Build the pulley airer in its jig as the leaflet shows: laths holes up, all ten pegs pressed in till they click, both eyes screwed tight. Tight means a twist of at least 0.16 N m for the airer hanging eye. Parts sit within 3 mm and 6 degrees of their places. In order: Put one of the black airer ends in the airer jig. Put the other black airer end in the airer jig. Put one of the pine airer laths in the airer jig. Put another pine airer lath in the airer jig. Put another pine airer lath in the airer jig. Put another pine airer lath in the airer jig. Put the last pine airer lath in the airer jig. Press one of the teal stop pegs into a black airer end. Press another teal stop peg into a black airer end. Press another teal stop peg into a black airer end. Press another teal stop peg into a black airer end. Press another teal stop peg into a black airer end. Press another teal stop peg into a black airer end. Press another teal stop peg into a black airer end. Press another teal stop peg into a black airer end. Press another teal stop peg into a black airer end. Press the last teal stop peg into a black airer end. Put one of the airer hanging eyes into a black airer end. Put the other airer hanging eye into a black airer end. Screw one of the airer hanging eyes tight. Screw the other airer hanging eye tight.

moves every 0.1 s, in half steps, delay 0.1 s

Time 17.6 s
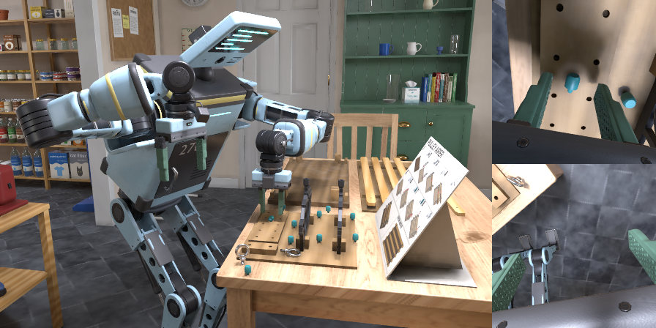C514 R462565492500600500440500420110e388533488 L517611565500600499594500467046e563557627

L507408492
L513408488
L520410480500496500500
L529418470500492500500
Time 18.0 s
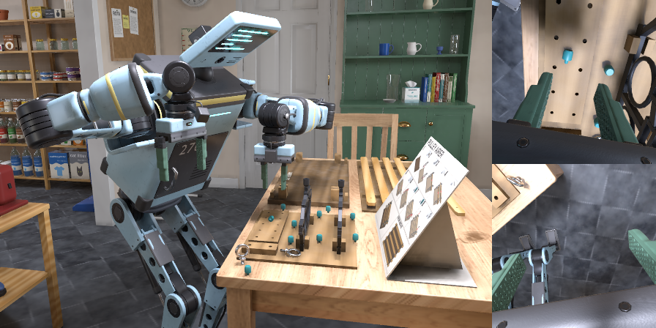C514 R462565492500600500440500420110e388533488 L520591562500600499595500468046e563547625

L541430459500492500500
L552448449500492500500
L562462440500490500500
L559476440500492500500e481474473
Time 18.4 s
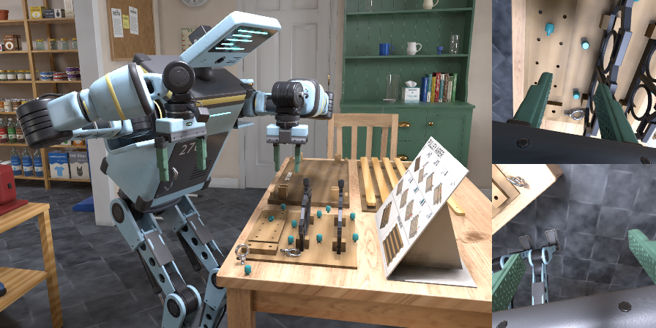C514 R462565492500600500440500420110e388533488 L531578551500600499597500474046e560539621

L552490449501494498500
L536506465
L519522482
L508524494
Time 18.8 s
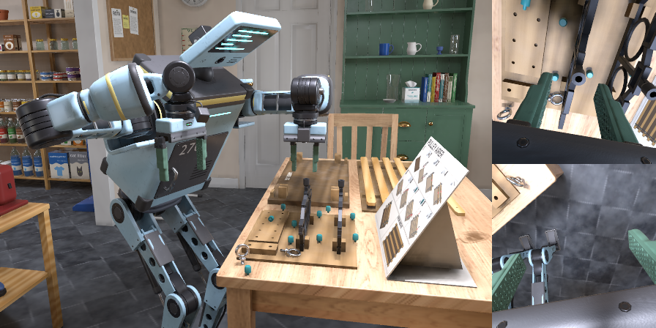C514 R462565492500600500440500420110e388533488 L539579543500600500597500477046e557538616

hold
hold
hold
L502524501
